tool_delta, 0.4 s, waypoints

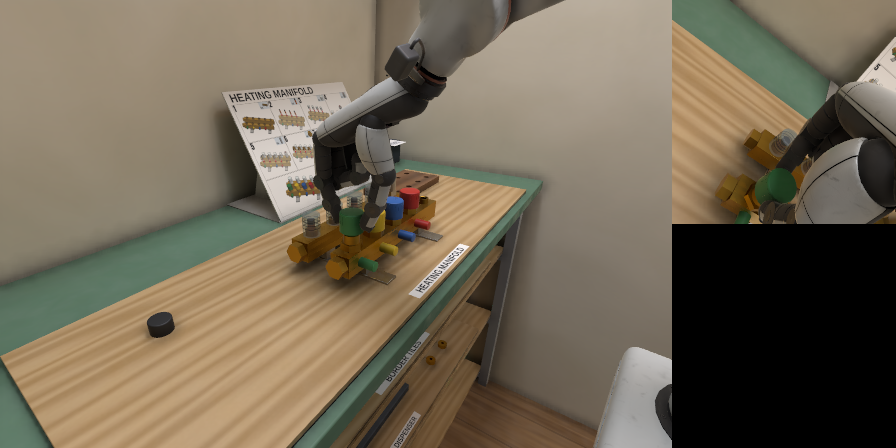R 20 204 492, 0 100 0, -79 0 61, 15, tips 21 41 176, 22 91 177, 10 64 89, -15 60 80, -31 59 73. Base. Camera 321, -1 41 91, 100 2 0

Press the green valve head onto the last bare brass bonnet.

R499500509500500500485t502523493i503478493m500500500r500500500l501500500 B500500500
